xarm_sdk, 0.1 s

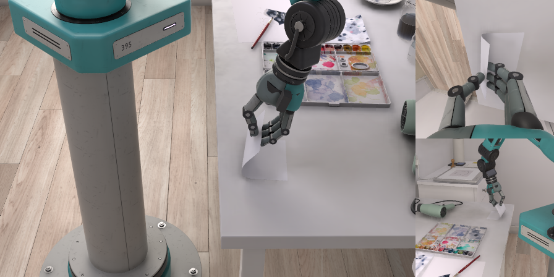R 463 20 808, -24 -21 -95, 70 64 -32, 0, tips 0 -8 121, 19 9 123, 0 7 123, -19 8 123. Camera 975 -638 1441, -55 56 -62, 71 70 1
arm.set_servo_cartesian([462.8, 20.5, 808.4, -161.4, -0.2, 132.2])
arm.set_gripper_position(0)
arm.move_thumb(0.0, -7.7, 121.4)
arm.move_index(19.3, 8.6, 123.2)
arm.move_middle(0.0, 7.1, 122.7)
arm.move_ring(-19.3, 8.4, 123.1)

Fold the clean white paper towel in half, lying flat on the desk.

arm.set_servo_cartesian([472.5, 29.2, 797.9, -151.7, -0.3, 132.2])
arm.move_thumb(0.0, -6.4, 120.9)
arm.move_index(19.3, 8.3, 123.6)
arm.move_middle(0.0, 5.5, 122.1)
arm.move_ring(-19.3, 8.4, 123.0)
